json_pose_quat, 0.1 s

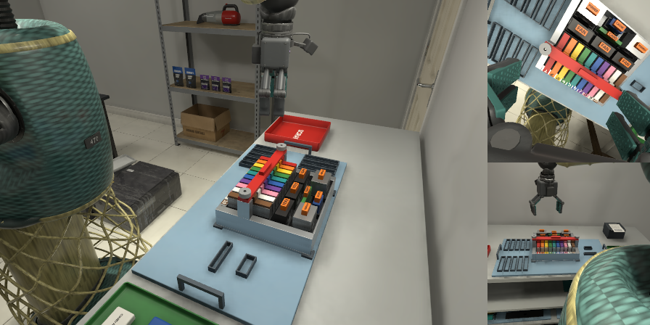R 684 41 1137, 0 0 -100, 10 -100 0, 112. Base. Camera 784 -605 1372, -22 83 -51, 97 25 -1
{"arm": {"position": [0.684, 0.041, 1.137], "rotation": [0.000, 0.999, 0.048, -0.001], "gripper": 0.112}, "base": [0.000, 0.000, 0.000]}

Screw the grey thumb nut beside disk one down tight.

{"arm": {"position": [0.672, -0.004, 1.147], "rotation": [0.002, 0.999, 0.048, -0.004]}}
